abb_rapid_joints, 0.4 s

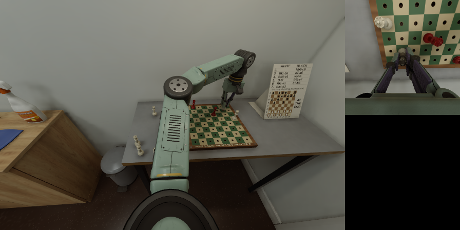R joints -1 106 91 63 75 97 118, 768 -330 74, 0 0 -100, 0 100 0, 14. Torso joints 593. Base. Camera 239 -2 488, 73 -2 -68, -3 -100 0
MoveAbsJ [-1.0,105.9,90.8,62.6,75.3,96.5,117.9], vmax, fine, tool0;
g_MoveTo 14.2;
Set_torso [593.0];
Set_base [0.0,0.0,0.0];

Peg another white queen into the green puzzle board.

MoveAbsJ [-1.2,105.3,91.1,63.4,75.7,95.8,117.5], vmax, fine, tool0;
g_MoveTo 9.2;
